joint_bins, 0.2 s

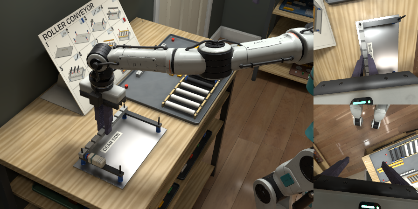R joints 116 4 -91 74 115 -97 72, 440 33 1103, 0 0 -100, 0 100 0, 128. L joints 90 82 -104 38 101 -82 77, 307 771 875, 0 0 -100, -85 -53 0, 15. Torso joints 354. Base. Camera -530 1118 1732, 65 -41 -64, -51 -86 4

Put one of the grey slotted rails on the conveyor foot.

128 128 128 128 128 128 128 255 128 128 128 128 128 128 128 56 128 128 128 128
